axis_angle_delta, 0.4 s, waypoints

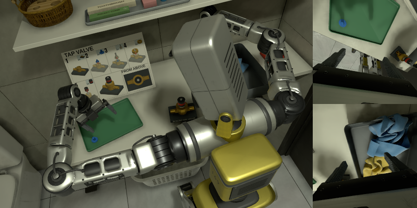R 558 -188 160, 0 0 -100, 0 -100 0, 110. L 336 391 174, 5 -27 -96, 23 -93 27, 110. Base. Camera -316 257 931, 64 -10 -76, -31 -94 -14

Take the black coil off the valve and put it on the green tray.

right position: 0.0 0.0 0.0
left position: 1.0 -16.1 -1.5; rotation: -0.94 0.26 -0.20 14.7
base: 0.0 0.0 0.0
